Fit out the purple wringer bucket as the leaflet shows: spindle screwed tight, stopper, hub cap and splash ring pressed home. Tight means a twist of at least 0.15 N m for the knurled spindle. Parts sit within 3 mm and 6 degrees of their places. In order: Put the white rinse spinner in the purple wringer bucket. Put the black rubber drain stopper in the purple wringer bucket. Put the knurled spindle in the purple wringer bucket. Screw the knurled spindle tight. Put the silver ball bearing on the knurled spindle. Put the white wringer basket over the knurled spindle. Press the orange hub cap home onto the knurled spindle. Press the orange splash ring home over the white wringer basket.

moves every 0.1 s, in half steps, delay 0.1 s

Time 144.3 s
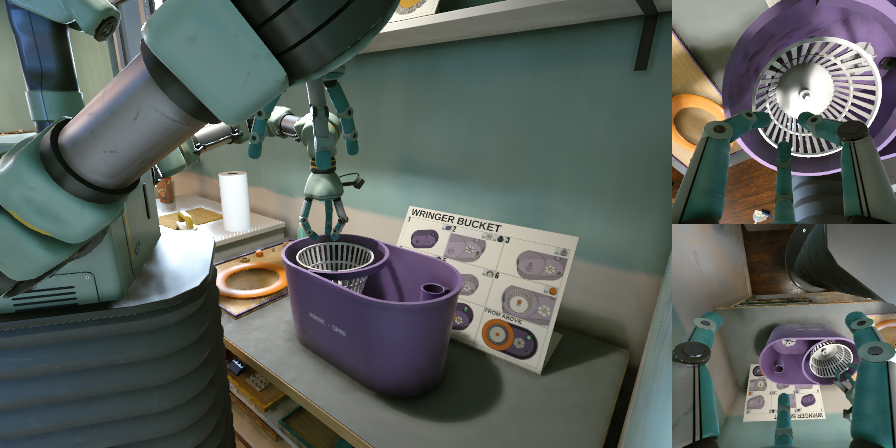C517 R493516379500600500477500597142t500418647i571541647m429541647e495484314 L494573469502600501577499436037t500527647i523487646m477487646e445509517

L419494628
L419506628501500502500
L419516628
L419522628
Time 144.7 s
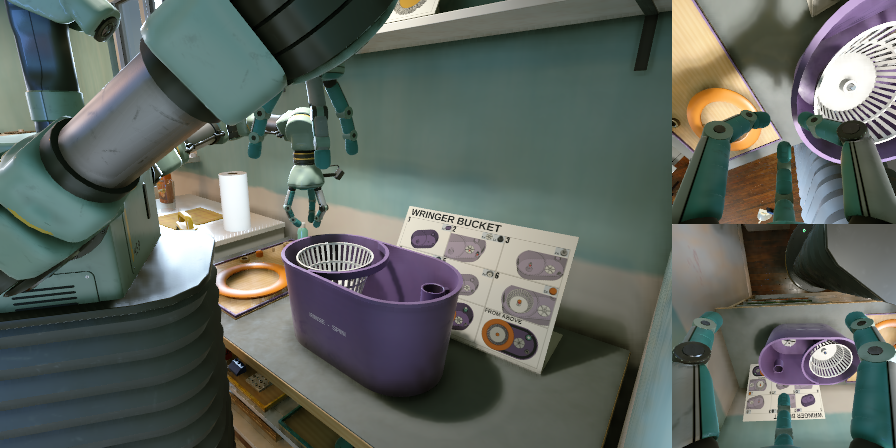C517 R492516379500600500477500597142t500418647i571541647m429541647e495484315 L482572489502600500577499436037t500527647i523487646m477487646e426510528

L421528628501500502500
L423530625
L424534623
L424536623
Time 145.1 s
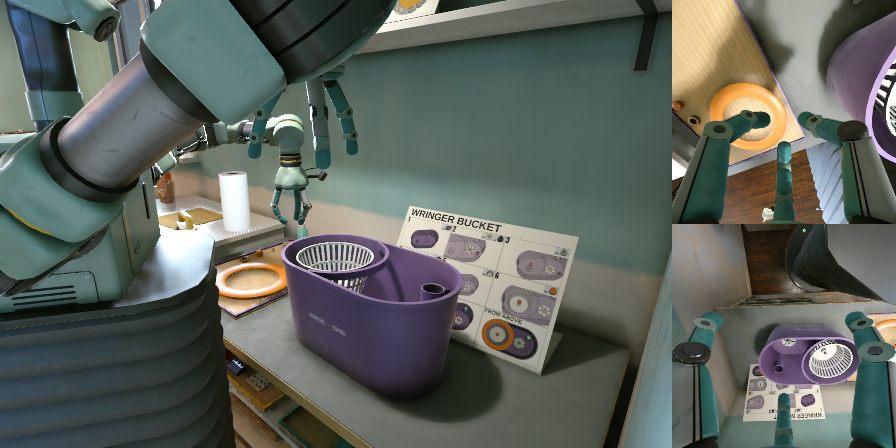C517 R492516379500600500477500597142t500418647i571541647m429541647e495484314 L471577509501600500577499436037t500527647i523487646m477487646e406517534

L425542625
L425544627
L427550626
L429552624
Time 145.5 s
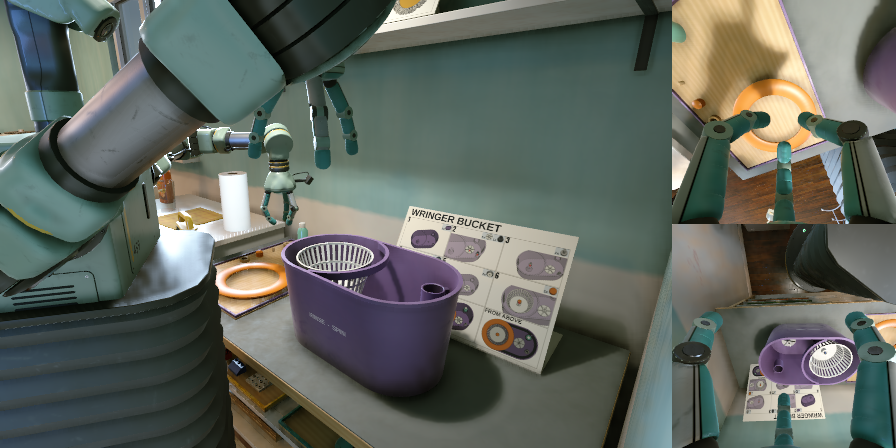C517 R492516379500600500477500597142t500418647i571541647m429541647e495484314 L460584528501600500577499436037t500527647i523487646m477487646e391524535

L430556621
L430558621
L430562621
L429566619
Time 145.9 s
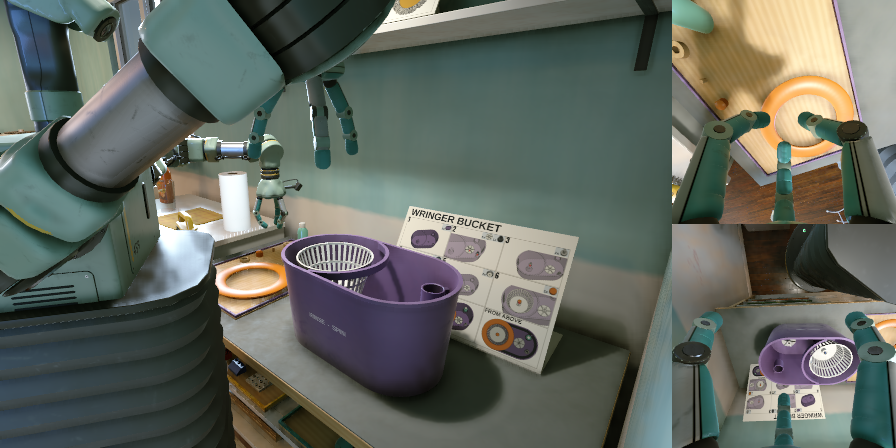C517 R492516379500600500477500597142t500418647i571541647m429541647e495484314 L450593547501600500577499436037t500527647i523487646m477487646e381530535

L429570617
L428572615
L431574611
L438574598
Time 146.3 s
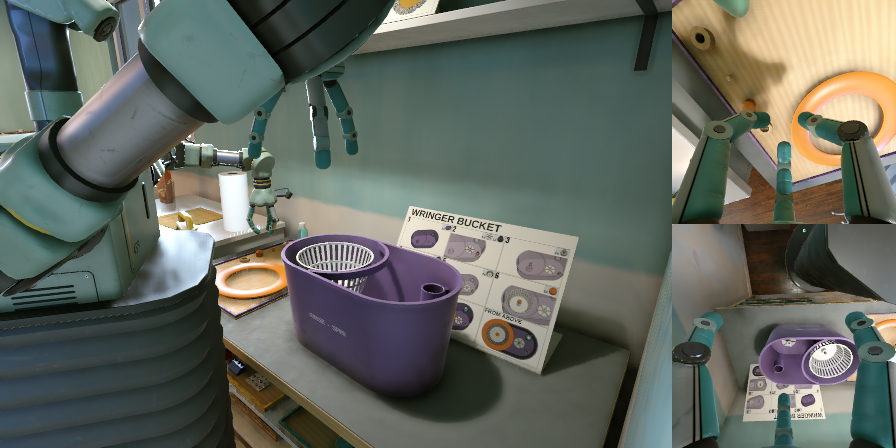C517 R492516379500600500477500597142t500418647i571541647m429541647e495484314 L439604566500600499577499436037t500527647i523487646m477487646e377532534

L448574581502500501500
L460566557
L472554535
L484534517
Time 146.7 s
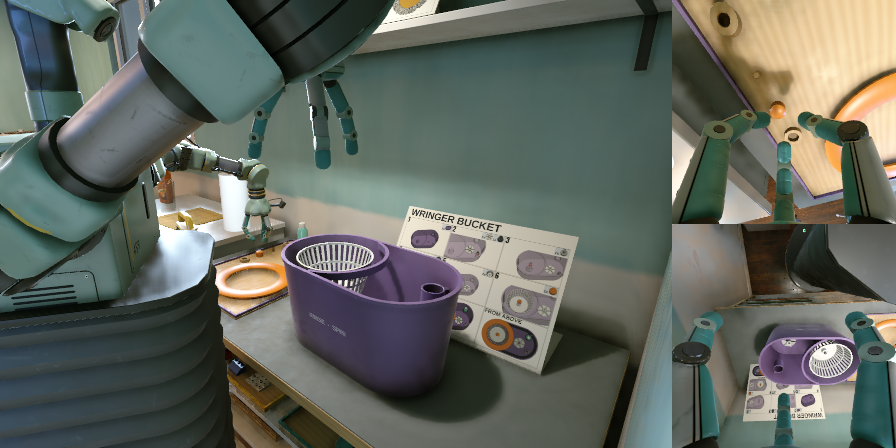C517 R492516379500600500477500597142t500418647i571541647m429541647e495484314 L432616578500600500577500436037t500527647i523487646m477487646e381533535

hold
hold
hold
hold
